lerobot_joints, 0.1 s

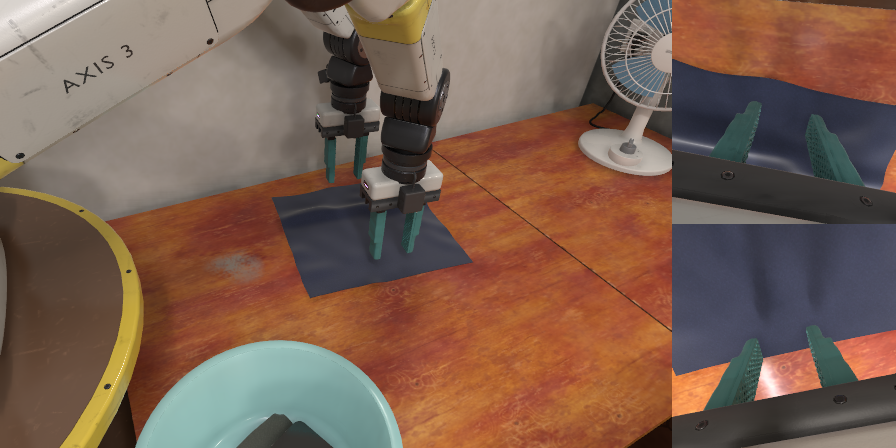R joints -6 62 16 81 -33 46 -43, 667 25 51, -1 0 -100, 99 -15 -1, 46. L joints 0 59 -17 77 8 44 67, 700 252 52, -1 0 -100, 99 -15 -1, 47. Camera 311 -428 547, 38 68 -62, 89 -46 3
{"right_j1.pos": -6.3, "right_j2.pos": 61.6, "right_j3.pos": 15.8, "right_j4.pos": 80.9, "right_j5.pos": -32.6, "right_j6.pos": 45.9, "right_j7.pos": -42.6, "right_grip.pos": 42, "left_j1.pos": -0.2, "left_j2.pos": 59.2, "left_j3.pos": -17.0, "left_j4.pos": 76.9, "left_j5.pos": 7.9, "left_j6.pos": 44.2, "left_j7.pos": 67.0, "left_grip.pos": 43}

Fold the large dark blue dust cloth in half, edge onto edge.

{"right_j1.pos": -6.9, "right_j2.pos": 64.4, "right_j3.pos": 14.9, "right_j4.pos": 79.8, "right_j5.pos": -33.3, "right_j6.pos": 43.8, "right_j7.pos": -41.9, "right_grip.pos": 42, "left_j1.pos": 0.4, "left_j2.pos": 61.8, "left_j3.pos": -16.6, "left_j4.pos": 76.4, "left_j5.pos": 8.3, "left_j6.pos": 41.9, "left_j7.pos": 66.7, "left_grip.pos": 43}
